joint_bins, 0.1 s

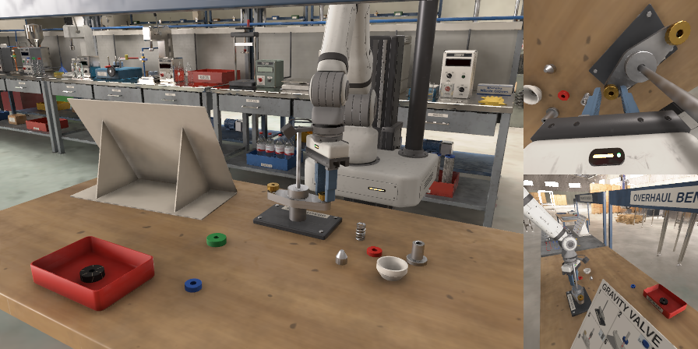R joints -11 17 126 0 36 50, 457 80 88, 0 0 -100, -63 -78 0, 35. Torso joints 505. Base. Camera 1275 421 420, -81 -50 -31, -52 85 -1

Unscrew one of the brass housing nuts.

128 128 129 128 128 146 97 128 128 128 128
